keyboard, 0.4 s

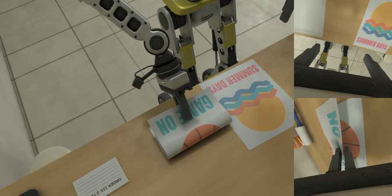R 47 611 327, 32 74 -59, -35 67 65, 9. L 355 459 535, 0 100 0, -87 0 -49, 110. Camera 654, -8 84 53, 100 9 0

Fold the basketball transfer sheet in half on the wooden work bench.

R> a7 f7 w12 i13 j7 z43
